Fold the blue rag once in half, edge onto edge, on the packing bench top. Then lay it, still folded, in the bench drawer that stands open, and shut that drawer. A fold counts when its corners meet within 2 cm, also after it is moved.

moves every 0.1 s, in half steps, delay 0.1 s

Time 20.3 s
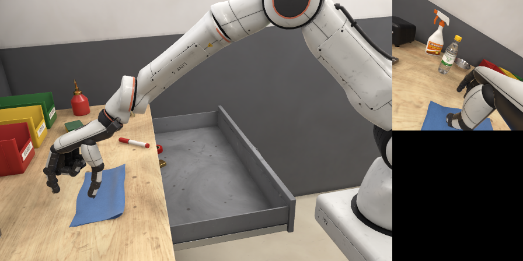C523 R414610423482597485402483504046t521520677i521613678m509562605r486557594l470555584e545503410

R515546496
R508530498
R504516499
R506508498
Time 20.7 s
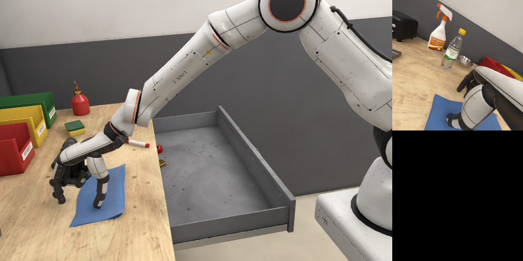C523 R416618423482597485402483504046t521520677i521613678m509562605r486557594l470555584e543505410

R521504492500494500500
R539502483500488500500
R558502478500484500500t500496500
R570502476500482500500
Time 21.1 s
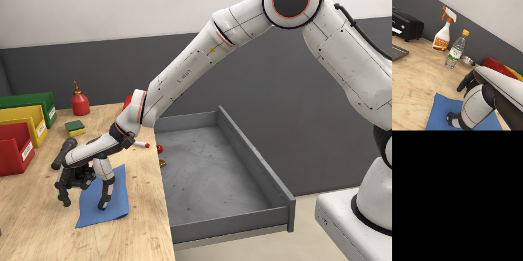C523 R422618421483597484402483499043t521523676i521613678m509562605r486557594l470555584e545503410

R579502484498478501500t500495500
R581502498498476501500t501495500
R573502523498476499500
R562502545498476499500t500495501
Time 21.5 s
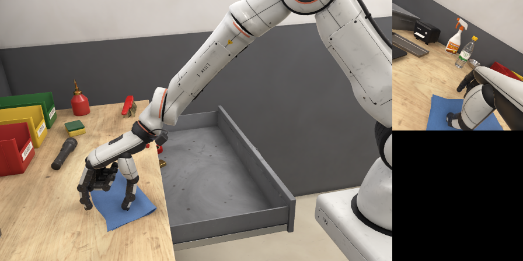C523 R438618419485597482403482483046t522521676i521613678m509562605r486557594l470555584e552498411

R547502566498474499500
R529502575499474498500t498496501
R518504580499474496500
R511504584498474499500t497497500
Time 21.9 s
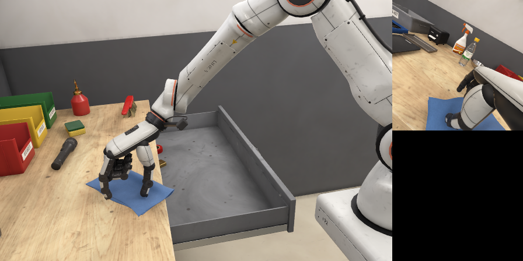C523 R446618433489597480408482466048t523519677i521613678m509562605r486557594l470555584e554499419

R507504583498476499500
R505504584500476500500
R500504583500474500500t496498499
R498504582500474500500
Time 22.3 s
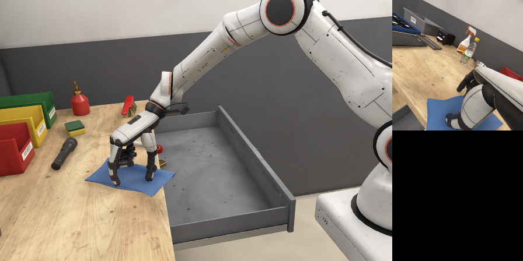C523 R447618450493597478416483449048t523519677i521613678m509562605r486557594l470555584e549509430

R499504571500480500500
R501502556500484500500t497498500
R503502532500490500500
hold
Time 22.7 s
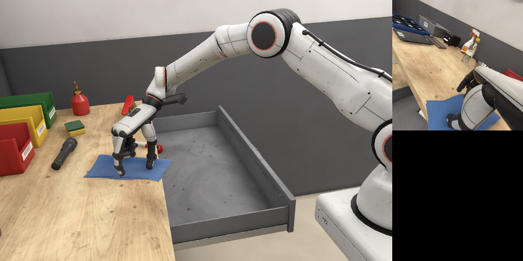C523 R446618464497597477424483438047t521519676i521613678m509562605r486557594l470555584e543522441

R502502501
hold
Rt499498501
R505502503
R505502517500498500500
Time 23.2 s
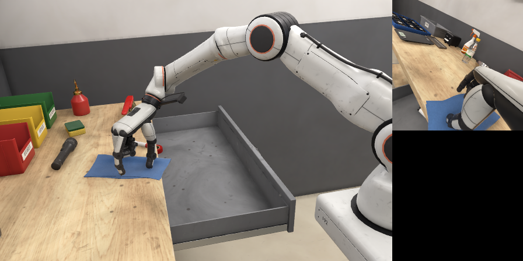C523 R446618465497597477424483437046t521520677i521613678m509562605r486557594l470555584e543524442

R507502531500494500500t499498500
R507502542498492501500
R506504542498492501500
R505504526
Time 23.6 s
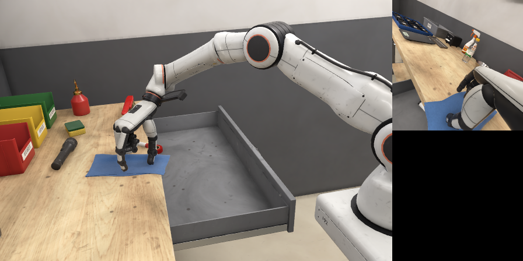C523 R446618471498597477427483434046t521521677i521613678m509562605r486557594l470555584e542530445

hold
R504502501t498496500
hold
Rt498495500
hold
R502500501501502502500
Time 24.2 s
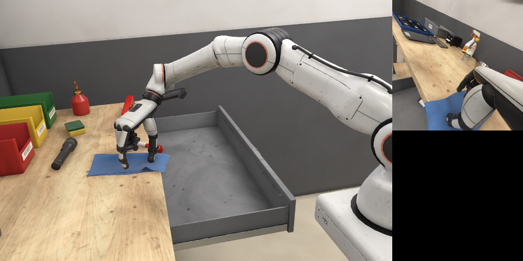C523 R446618473498597477427483434046t521521677i521613678m509562605r486557594l470555584e541534447

R504492505502516506500t498495500
R503484510500528508500
R505476509499534511500t499498500
R503474510501536512500t501502500
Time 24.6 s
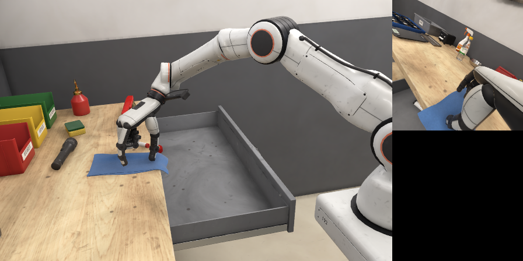C523 R446616475489597477418479447050t520516677i521613678m509562605r486557594l470555584e546524445

R505474509501536512500t502503500
R509474510502536514500
R520478511502534516500t501502500
R532482510502532516500t500501500
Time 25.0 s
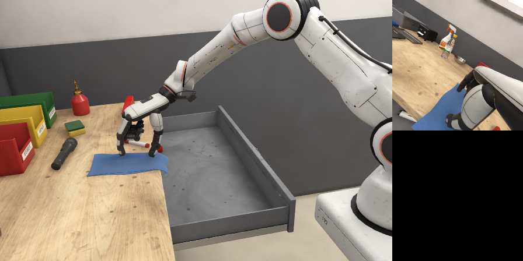C523 R446611478476595482410471468048t521519677i521613678m509562605r486557594l470555584e553513441

R549490511503532520500
R563498511504530522500
R570508512505528524500
R565518511506526521500
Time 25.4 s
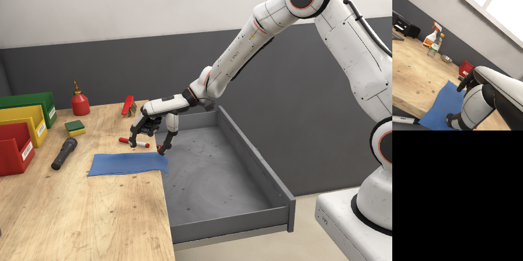C523 R456610481459591491410458489047t521519677i521613678m509562605r486557594l470555584e563502435

R543544507504518513500
R517562501502508506500
R493566498
R476550494t500501500i500499500
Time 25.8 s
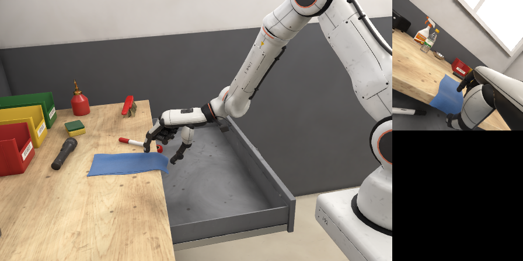C523 R463620484450587499413450498047t521519677i521613678m509562605r486557594l470555584e566501437

R466524491
R468502490t500503500i500497500
R479486493
R497484497t500506500i500495500m500500496r500500497l501501497
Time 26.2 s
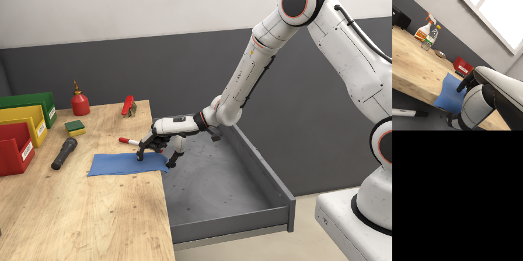C523 R456624482450587498413450498043t521522677i521611678m509562605r486557594l470555584e560506439

R506482498t500504500m500500501r499500500l501500500
R508484498m500500501
R508488498t500506499i500494499m500500498r500500498l500500498
R506492498t500504500i500496500m500500501r500500501l500500501
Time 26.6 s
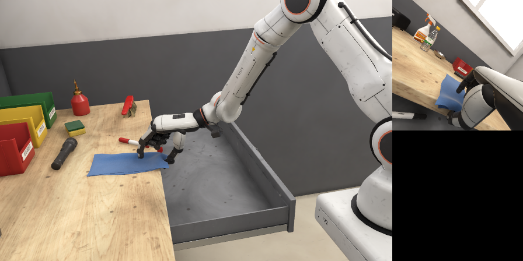C523 R457622482450587499413450498038t521526677i521607678m509562605r486557593l470555584e562504438

R506494498t500504500i500497500
R506494498t500501500m500500502r500500502l500500502
R508496498t500505500i500495500m500500497r500501497l500501498
R508498498t500504500i500497500m499500500r501500500l501500500
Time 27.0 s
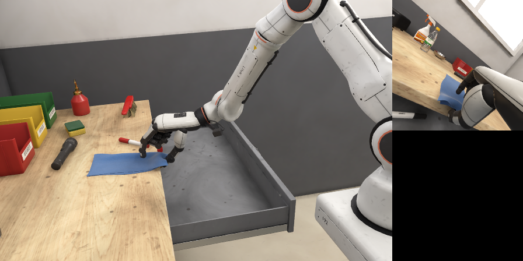C523 R458621482450587499413450498031t521530676i521603678m509562605r486557594l469555585e562504438

R506498498t500504500i500496500r500500501l501500501
R506498498t500503500i500496500m500500502
R506500498t500503500
R508500498t500503500i500496500
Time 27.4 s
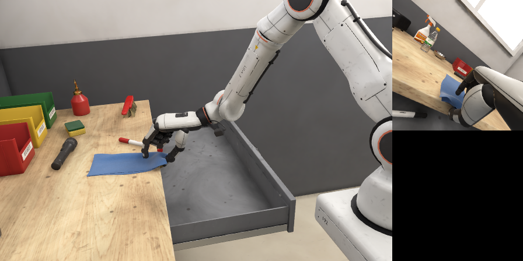C523 R459621482450587499413450498023t521535676i522598678m509561605r486557594l470556585e563503437

R508500498t500503500i500496500
R506498498t500503500i500494500
R506498498t500504500i500496500
R508498498t500506500i500496500
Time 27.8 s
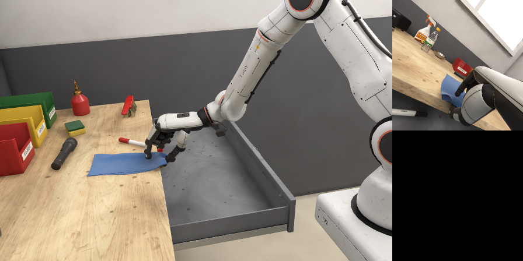C523 R460621482450587499413450498017t522539676i522593678m509561605r486557594l470556585e563503438

R508500498t500504500i500496500
R506500498t500505500i500496500
R506500498i500495500
R508498498t500506500i500495500
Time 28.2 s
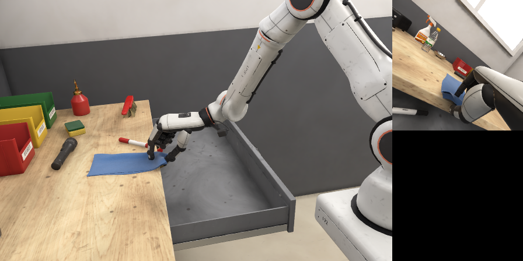C523 R462621482450587499413450498009t522545676i522588678m509561605r486557594l470556585e564503438

R508498500t500504500i500495500
R506498500t499504500i500495500
R506500498t499504500i500495500
R506498498t500504500i501495500
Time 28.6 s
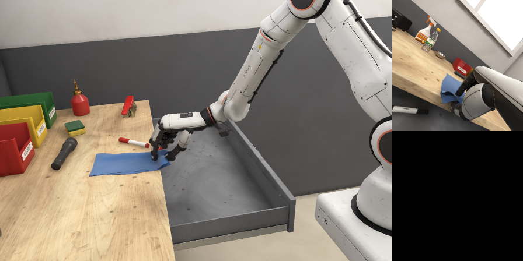C523 R463621482450587499413450498001t521550677i522582678m509562605r486557594l470556585e565503438

Rt500505500i501494500
Rt500505500i501494500
R501500498t500505500i501494500
Rt500507499i501493498
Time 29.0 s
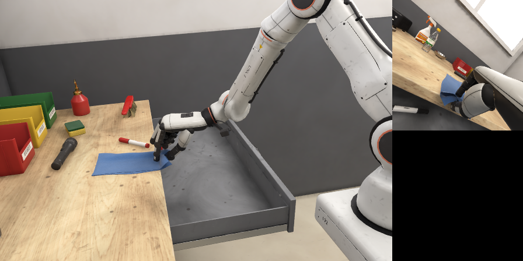C523 R463621482450587499413450498000t521553677i523578679m509562605r486557594l470556585e565503438

Rt501506498
Rt501513497i501489497m500500497r500500497l500500497
Rt501515496i501490497m500499495r500500496l501500496
Rr500500496
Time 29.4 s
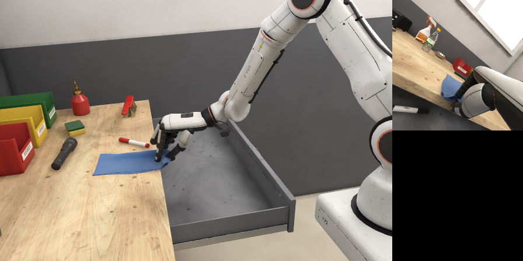C523 R463621482450587499413450498000t521550678i523575679m509562603r486557592l470556583e565503438

Rm500500495r500500496l501501496
Rm500500495r500500496
Rm500500496r500501496l500501497
R502486499501498496500m500500496r500501496l500501497
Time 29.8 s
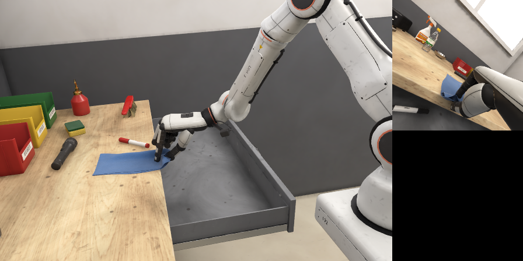C523 R463621482450587499413450498000t521552678i523576679m509561597r486557587l470557578e565503438

R507452502502490485500m500501497r500501496l500501497
R512416507503482474500m500501497l500501497
R515402510502482470500m500502498r499502498
R516402512502484470500
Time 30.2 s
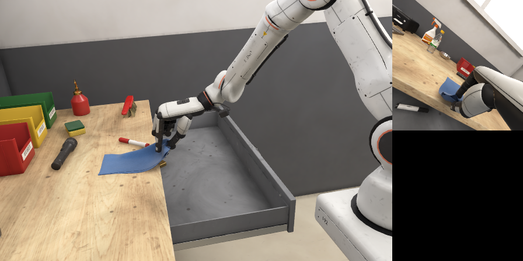C523 R466608483464593496407464488000t521552678i523576679m509562592r486559582l469558574e570496432

R514400513504488470500r499502499
R512398513503492474500
R513394515504494478500
R511396516503498481500
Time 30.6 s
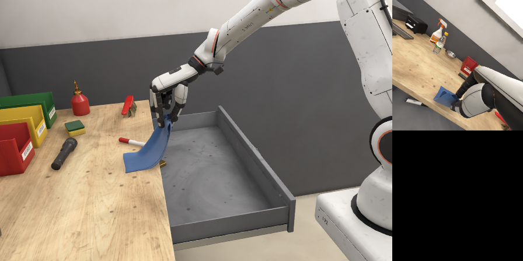C523 R469589486481598496404480481000t521552678i523576679m509563592r485560582l469558574e573493427

R508398514501500483500
R505404511502500485500
R503416510503500487500
R500436506
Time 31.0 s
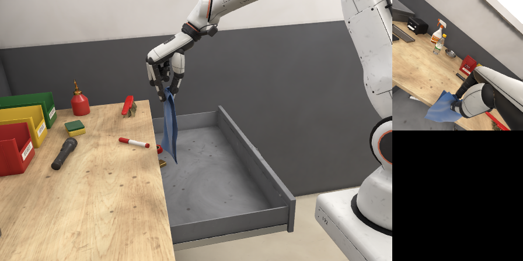C523 R471568490492600499402492481000t521552678i523576679m509563592r485560582l469558574e574491424

R499466502
R501490498499498498500
hold
R501500498
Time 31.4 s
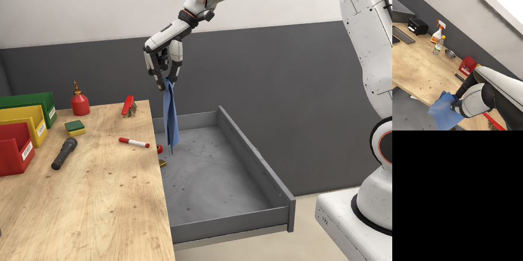C523 R471562490495600499402495480000t521552678i523576679m509563592r485560582l469558574e573492425

hold
hold
hold
hold
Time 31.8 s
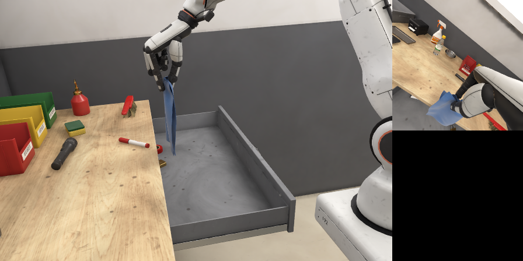C523 R471562490495600499402495480000t521552678i523576679m509563592r485560582l469558574e573492425

hold
hold
hold
hold
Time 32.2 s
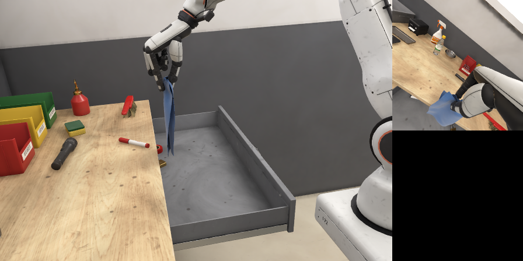C523 R471562490495600499402495480000t521552678i523576679m509563592r485560582l469558574e573492425

hold
hold
hold
hold
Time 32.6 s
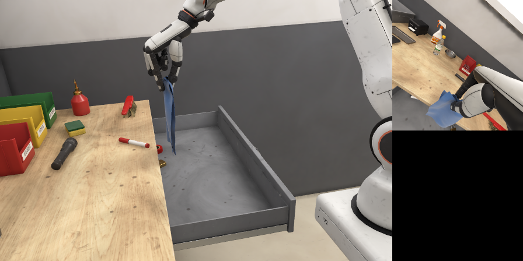C523 R471562490495600499402495480000t521552678i523576679m509563592r485560582l469558574e573492425

hold
hold
hold
hold
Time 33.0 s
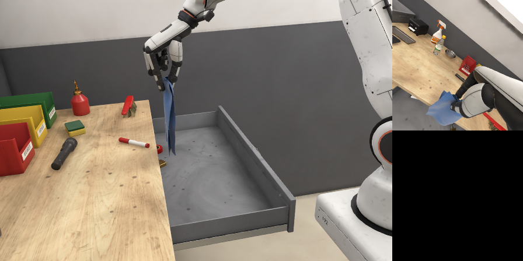C523 R471562490495600499402495480000t521552678i523576679m509563592r485560582l469558574e573492425

hold
hold
hold
hold
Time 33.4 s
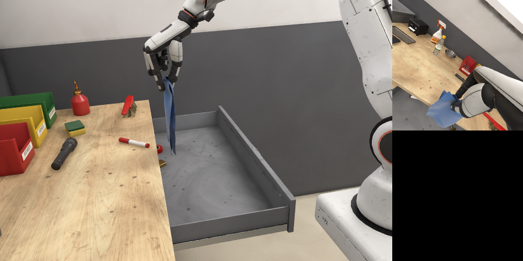C523 R471562490495600499402495480000t521552678i523576679m509563592r485560582l469558574e573492425

hold
hold
hold
hold
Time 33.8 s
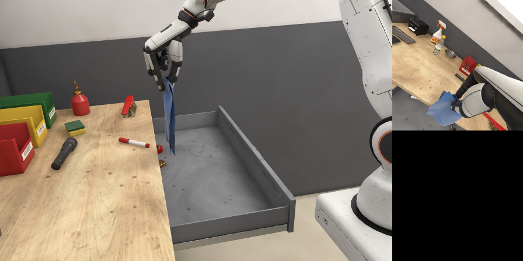C523 R471562490495600499402495480000t521552678i523576679m509563592r485560582l469558574e573492425

R489534497499500504500
R474570497500498506500
R468590498498498507500
R472584497498498509500
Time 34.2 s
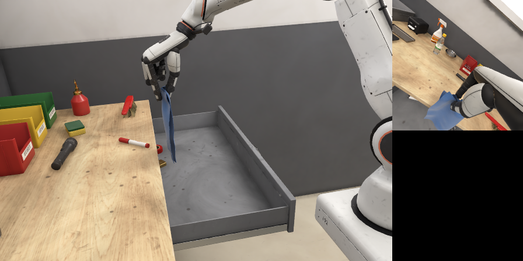C523 R467572490492600498403492479000t521552678i523576679m509563592r485560582l469558574e571493426

R481582497500498508500
R489578499500498506500
R496576501
R504570505501498504500
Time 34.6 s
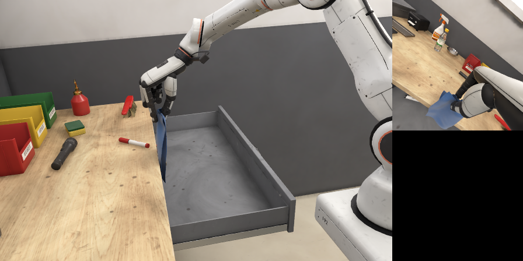C523 R463590490488599496403488478000t521552678i523576679m509563592r485560582l469558574e567497431

R524558510501498504500
R546546514
R559536517501498502500
R563534516
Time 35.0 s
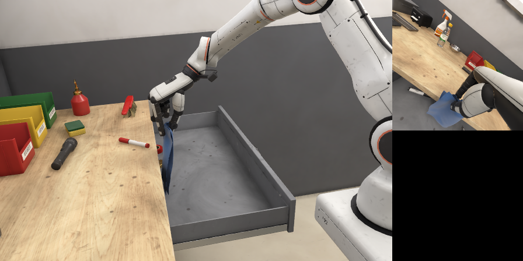C523 R469603493487599497404486476000t521552678i523576679m509563592r485560582l469558574e566500435

R563540518500498500500
R564550520
R564562520500498500500
R565570517
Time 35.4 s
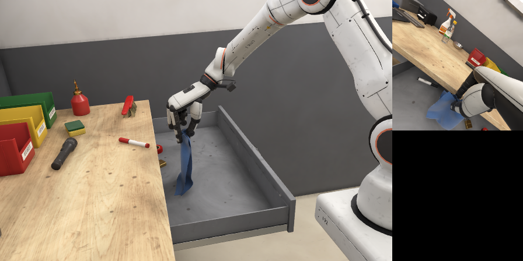C523 R483613498486599496404486475000t521552678i523576679m509563592r485560582l469558574e570501439

R565572517499498498500
R566572519
R563572518499498498500
R565574517
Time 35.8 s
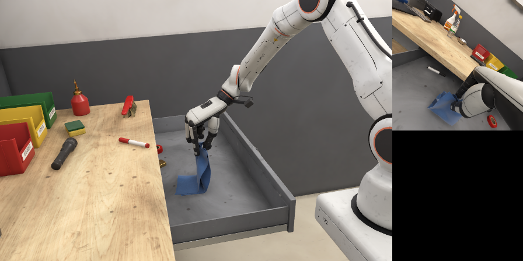C523 R497629502486599496405486474000t521552678i523576679m509563592r485560582l469558574e572505446

R564574520502498499500
R563572518502498499500
R561570518
R557566517
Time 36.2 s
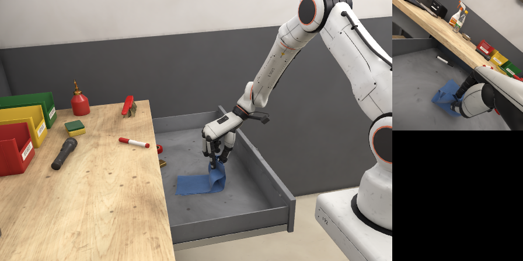C523 R512648507486599496405486472000t521552678i523576679m509563592r485560582l469558574e576515457

R547556514
R534542509
R518522505
hold
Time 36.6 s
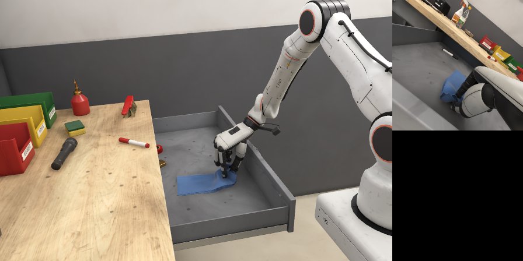C523 R519657510486599496405486472000t521552678i523576679m509563592r485560582l469558574e579520462

R499498498
hold
hold
hold
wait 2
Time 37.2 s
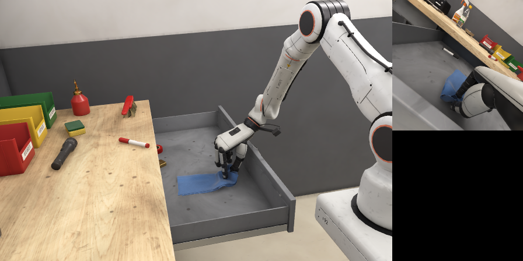C523 R520657510487599496405486472000t521552678i523576679m509563592r485560582l469558574e579520463

hold
R501498498t501511497i501491497m500500501r500500501l500500501
R502498499t501509497i501495498m500499506r500499502l500500503
R504498499t501501498i500504499r500497509l501498504
R504498499t500503499i500502499m500499510r500498506l501497508
R504496501t500496500i499508500
R504496501t500497500i499505500m500499505r500500503l501499505
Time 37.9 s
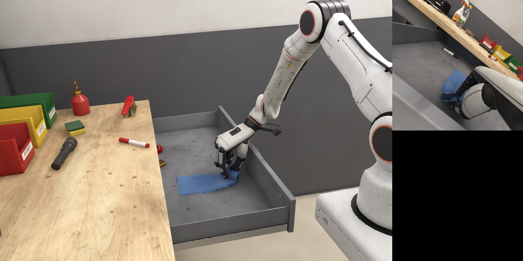C523 R520657510487599496405486472000t521554676i523578678m509562599r486558589l469556579e579520463

Rt500492500i499508500m500500503
R504496499t500498500i499501500r500500503
R502492499t500494500i499506500r500500503
R500484500t500498500i500502500
